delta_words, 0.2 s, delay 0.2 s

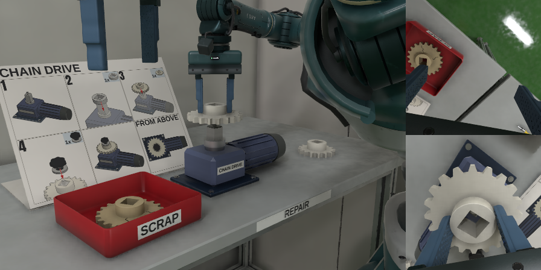R 25 162 889, 0 100 -1, -100 0 1, 51. L -94 30 515, 0 100 0, -36 0 -93, 110. Base. Camera 1183, 0 25 97, 100 1 0

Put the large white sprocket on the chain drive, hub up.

R left 1 down 8 away 1 tipaway 0 close 10 L right 0 B500500500
